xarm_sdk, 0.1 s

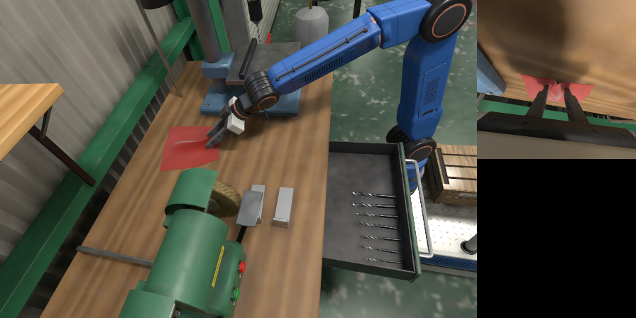R 1000 225 214, 74 16 -66, -21 98 0, 40. Camera 614 802 895, 30 -57 -77, -95 -23 -20
arm.set_servo_cartesian([999.7, 225.1, 214.4, -179.6, 48.9, -167.5])
arm.set_gripper_position(266)

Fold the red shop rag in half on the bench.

arm.set_servo_cartesian([999.1, 224.9, 210.4, -179.8, 49.6, -167.7])
arm.set_gripper_position(200)
